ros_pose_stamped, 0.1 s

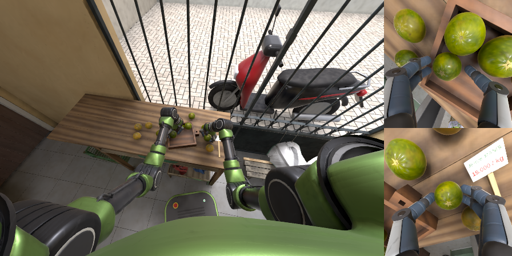R 517 -184 31, 2 3 -100, -65 -76 -4, 47, tips 0 -32 145, 12 32 147, -12 32 147. L 573 54 42, -10 29 -95, 32 -90 -31, 64, tips 0 41 145, 12 -40 147, -12 -40 147. Base. Camera 103 -11 845, 53 -8 -84, -15 -99 0
right_pose: {position: {x: 0.5173, y: -0.1838, z: 0.0307}, orientation: {x: -0.938, y: 0.347, z: -0.006, w: 0.017}}
right_gripper: {position: 0.0467}
right_thumb: {thumb_x: 0.0000, thumb_y: -0.0319, thumb_z: 0.1451}
right_index: {index_x: 0.0115, index_y: 0.0319, index_z: 0.1467}
right_middle: {middle_x: -0.0115, middle_y: 0.0319, middle_z: 0.1467}
left_pose: {position: {x: 0.5731, y: 0.0536, z: 0.0421}, orientation: {x: -0.973, y: -0.167, z: 0.025, w: 0.155}}
left_gripper: {position: 0.0641}
left_thumb: {thumb_x: 0.0000, thumb_y: 0.0411, thumb_z: 0.1451}
left_index: {index_x: 0.0115, index_y: -0.0400, index_z: 0.1468}
left_middle: {middle_x: -0.0115, middle_y: -0.0402, middle_z: 0.1467}
base: {forward: 0.0000, left: 0.0000, turn_left: 0.000}

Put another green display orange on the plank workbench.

right_pose: {position: {x: 0.5173, y: -0.1839, z: 0.0311}, orientation: {x: -0.938, y: 0.347, z: -0.007, w: 0.017}}
right_gripper: {position: 0.0321}
right_thumb: {thumb_x: 0.0000, thumb_y: -0.0299, thumb_z: 0.1451}
right_index: {index_x: 0.0115, index_y: 0.0299, index_z: 0.1468}
right_middle: {middle_x: -0.0115, middle_y: 0.0299, middle_z: 0.1467}
left_gripper: {position: 0.0459}
left_thumb: {thumb_x: 0.0000, thumb_y: 0.0291, thumb_z: 0.1451}
left_index: {index_x: 0.0115, index_y: -0.0280, index_z: 0.1468}
left_middle: {middle_x: -0.0115, middle_y: -0.0281, middle_z: 0.1467}
base: {forward: 0.0000, left: -0.0001, turn_left: 0.000}
